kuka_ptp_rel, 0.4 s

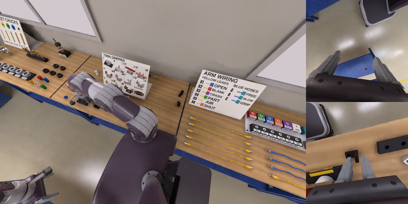R joints 11 69 16 49 0 46 81, 582 -292 68, 0 0 -100, 100 -5 0, 26. L joints 1 19 33 105 0 23 56, 398 196 182, 0 0 -100, -84 54 0, 89. Torso joints 848. Base. Head -69 61. Camera -33 -62 856, 17 -46 -87, -93 -36 0

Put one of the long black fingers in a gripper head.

R: PTP_REL {A1 0.21, A2 4.07, A3 -0.74, A4 -2.78, A5 0.01, A6 -0.49, A7 0.29}
L: PTP_REL {A1 0.01, A2 -0.06, A3 0.02, A4 0.06, A5 0.01, A6 -0.05, A7 -0.02}
